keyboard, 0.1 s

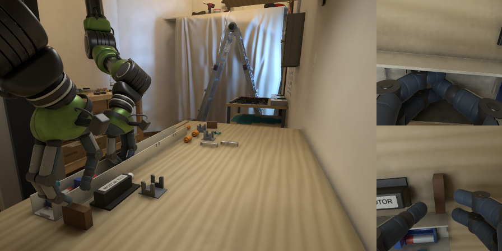R -185 177 317, 0 100 0, -36 0 -93, 27, tips 0 -22 145, 12 24 147, -12 21 147. L -177 229 535, 0 100 -1, -36 -1 -93, 0, tips 0 0 142, 12 -2 144, -12 1 144. Base. Camera 246, 0 22 97, 100 0 0

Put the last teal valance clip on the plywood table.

R> x1 index 0 2 -1
